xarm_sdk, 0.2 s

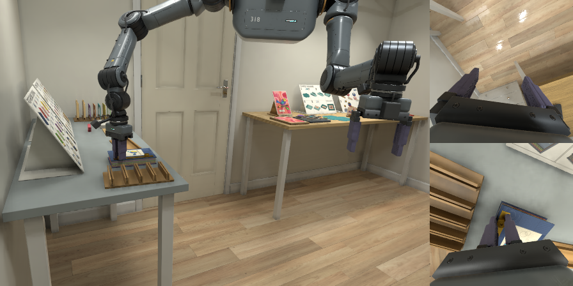R 282 -537 44, 0 0 -100, -43 -90 0, 19. L 565 234 228, 0 0 -100, 0 100 0, 94. Base. Camera 1256 -82 397, -96 -9 -27, -11 99 6
right.set_servo_cartesian([282.0, -537.0, 44.0, -179.9, -0.1, -25.7])
right.set_gripper_position(167)
left.set_servo_cartesian([565.4, 233.9, 227.8, -180.0, 0.0, 180.0])
left.set_gripper_position(850)
base.move(0.0, 0.0, 0.0)

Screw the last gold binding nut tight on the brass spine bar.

right.set_servo_cartesian([280.9, -535.8, 41.2, -179.9, -0.1, -29.2])
right.set_gripper_position(0)
left.set_servo_cartesian([565.2, 234.3, 227.9, -180.0, 0.0, 180.0])
base.move(0.0, -0.1, 0.0)
